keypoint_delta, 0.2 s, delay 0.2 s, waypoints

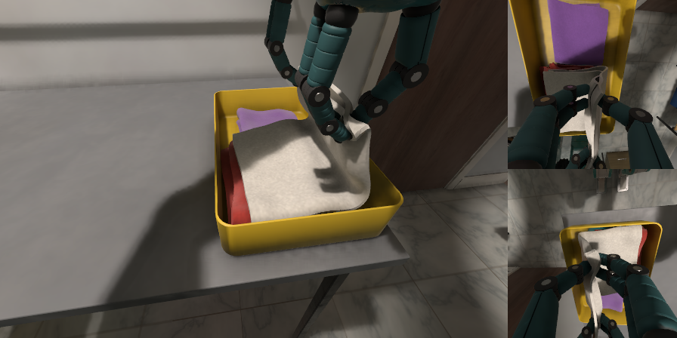R 90 100 184, 8 99 6, -99 9 -12, 1, tips 0 -9 144, 12 10 146, -12 9 146. L 70 100 321, 8 100 1, 99 -9 13, 4, tips 0 10 143, 12 -11 145, -12 -11 146. Base. Head -8 42. Camera 1041, 0 67 74, 100 0 0

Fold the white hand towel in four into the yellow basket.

R490507499487501497496499498t500511495i500490496m500491496 L489507497487501499496499501t500491496i500508497m500508497 B500500500 E500500
